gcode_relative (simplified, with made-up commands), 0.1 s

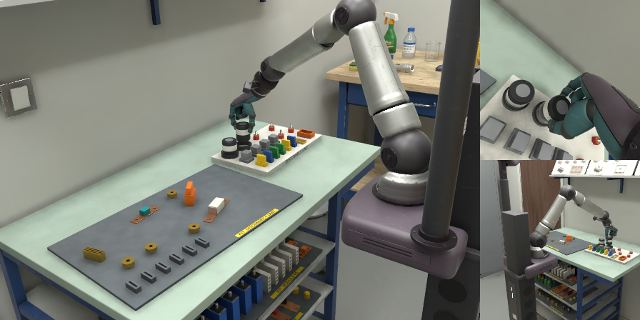R 647 -148 92, 0 0 -100, 100 1 0, 27, tips 15 18 124, 15 75 125, 6 45 62, -10 43 56, -22 42 51. Base. Camera -256 1037 654, 56 -72 -41, -80 -60 -4

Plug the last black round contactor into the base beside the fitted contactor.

G91 G1 X0.6 Y-0.5 Z-4.3 A0.0 B0.0 C0.0 S11.8
